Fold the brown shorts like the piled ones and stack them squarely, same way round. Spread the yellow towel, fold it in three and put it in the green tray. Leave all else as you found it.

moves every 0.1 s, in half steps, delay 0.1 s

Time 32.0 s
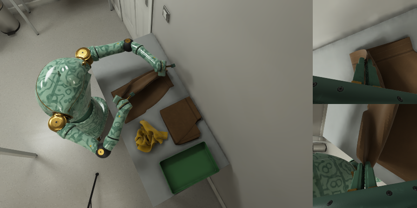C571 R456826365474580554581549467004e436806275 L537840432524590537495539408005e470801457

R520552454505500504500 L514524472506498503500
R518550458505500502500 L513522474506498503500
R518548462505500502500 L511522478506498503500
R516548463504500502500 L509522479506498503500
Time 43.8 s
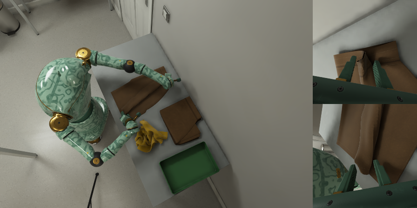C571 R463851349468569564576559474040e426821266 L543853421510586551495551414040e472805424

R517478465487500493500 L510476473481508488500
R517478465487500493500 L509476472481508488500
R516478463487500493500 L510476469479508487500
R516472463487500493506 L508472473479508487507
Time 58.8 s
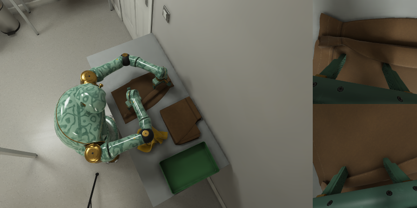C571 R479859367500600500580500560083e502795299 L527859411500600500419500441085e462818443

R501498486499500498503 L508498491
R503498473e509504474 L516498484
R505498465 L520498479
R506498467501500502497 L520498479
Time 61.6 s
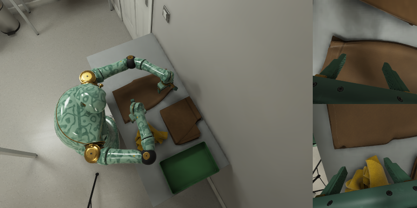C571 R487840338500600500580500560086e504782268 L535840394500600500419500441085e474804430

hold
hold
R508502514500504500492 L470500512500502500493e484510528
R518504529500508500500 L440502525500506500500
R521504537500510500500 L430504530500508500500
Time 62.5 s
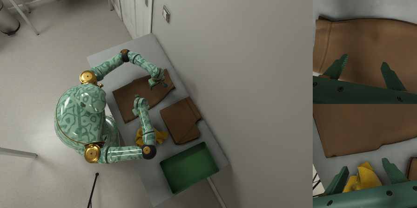C571 R494842348499600500585501552078e505784278 L515842402501600500415501448078e459807448

R521514534499508498500 L429514529501510502500
R521518534500508500500 L429516529499510503500e443516541
R522520536502508499500 L429518529499508503500
R521522537502508499500 L429522529501508502500
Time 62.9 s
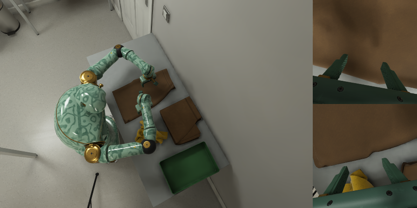C571 R499846356499600499588501547078e504787285 L501845409501600500412501453078e446810458

R520524535502510499500 L429524529501508502500
R521526534499510498500 L428526527499508503500
R520524532499508498500 L434524526499510503500
R511514519502504499500 L459514516500506500500
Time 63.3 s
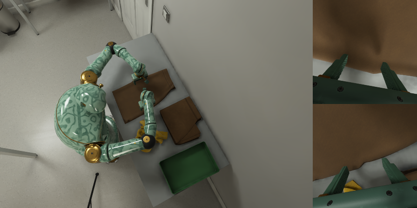C571 R503851364500600499591501541078e503790293 L485851415500600500409500459078e432812465

R503504505 L484504504
hold
hold
hold
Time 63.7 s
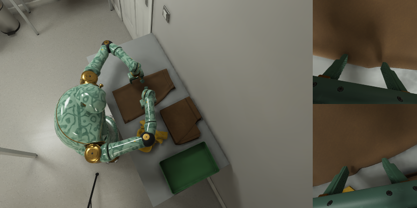C571 R505853365500600500592500540078e503791294 L482852416500600500408500460078e429812465

hold
R500508500 L500508500
R500518500 L500518500
R503522501 L500522500
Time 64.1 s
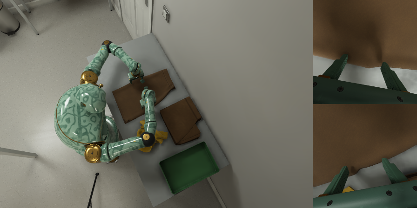C571 R505853365500600500592500540078e503791294 L482853416500600500408500460078e429812465

R503522501 L500522500
R501522502 L500522500
R501520502 L498520501
R500512500 L498512501
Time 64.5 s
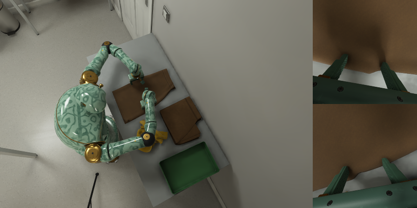C571 R505859366500600500592500540078e503795294 L482859416500600500408500460078e428815465

R500504500
hold
hold
hold
R500502500500500500495 L500502500500500500495
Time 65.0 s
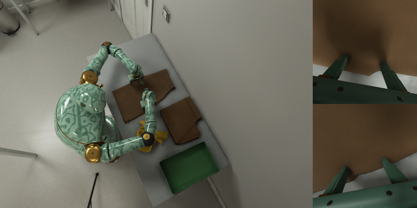C571 R505860366500600500592500540078e503795294 L482860417500600500408500460078e428815465

hold
hold
hold
R500504500500500500495 L499502498500500500495
hold
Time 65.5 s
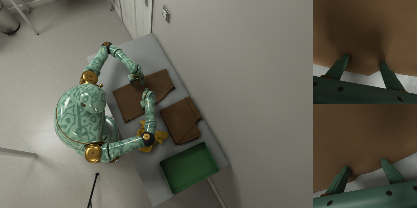C571 R505860366500600500592500540068e503795294 L482860417500600500408500460068e428815465

hold
R499502498499500498495 L500502500500500500495
hold
R500504500500500500497
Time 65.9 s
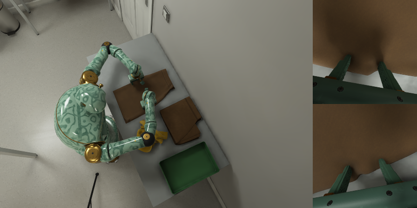C571 R505860366500600500592500540064e503795294 L482860416500600500408500460064e428815465

R500504500500500500494 L500502500500500500494
hold
R500502500500500500495 L500502500500500500495
hold
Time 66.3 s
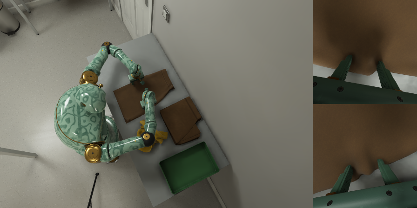C571 R505860366500600500592500540054e503795294 L482860416500600500408500460053e428815465

hold
R499504498500500500494 L500502500500500500494
hold
R502502499
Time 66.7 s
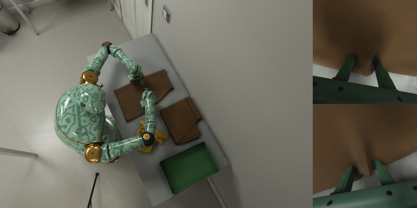C571 R505860366500600500592500540048e503795294 L482860416500600500408500460048e428815465

R502502499500500500495 L500502500500500500495
hold
R499504498499500498494 L498502501500500500494
hold
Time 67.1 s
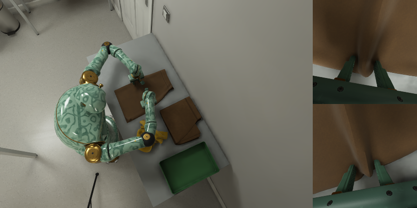C571 R505860366500600501592500540038e503795294 L482860416500600500408500460038e428815465

hold
R500504500498500501495 L499502498501500502495
hold
R500502500500500500500
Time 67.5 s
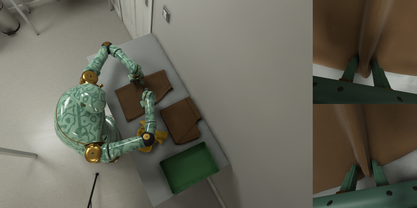C571 R505860366500600500592500540033e503795294 L482860416500600500408500460034e429815465

hold
R500504500500500500495 L500502500500500500494
hold
hold
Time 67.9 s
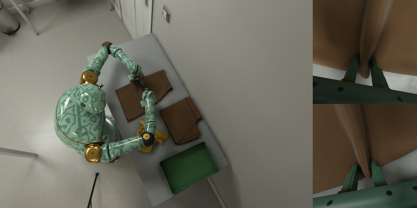C571 R505860366500600500592500540028e503795295 L482860416500600500408500460028e429815465

hold
R499504498500500500494 L498504501500500500495
hold
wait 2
R500502500500500500490 L500502500500500500490
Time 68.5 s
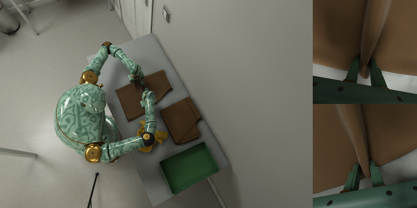C571 R505860366500600500592500540023e503795294 L482860416500600500408500460024e428815465

R500502500500500500490 L500502500500500500490
R500504500500500500493 L500504500500500500492
R500504500500500500493 L498504501500500500492
R499504498500500500494 L498504501500500500494
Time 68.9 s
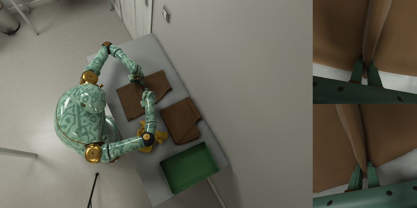C571 R505859366500600501592500540012e503795294 L482860416501600500408501460012e428815465

R499504498499500498494 L500504500500500500494
R500504500499500498494 L500504500501500502495
hold
hold
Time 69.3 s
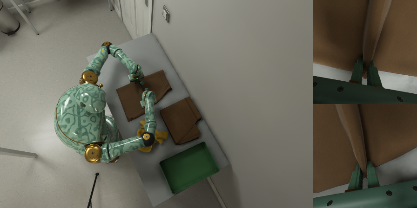C571 R505859366500600500592499539011e503795294 L482859416500600500408500461011e429815465

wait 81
R499496498 L498496501
R499486498 L498486501499500498500
R500472500 L498472501501500497500
R500458500501500497500e499482494 L500458500502500496500
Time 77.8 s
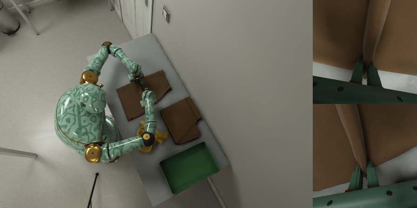C571 R505857366500600500592500539010e503793294 L482857416501600500408501461010e429813465

R499446498502500495500 L499448498502500496500
R501440497502500495500 L499440498502500496500
R500438500502500496500 L499438498501498497500
R500438500502500496500 L500438500501498497500
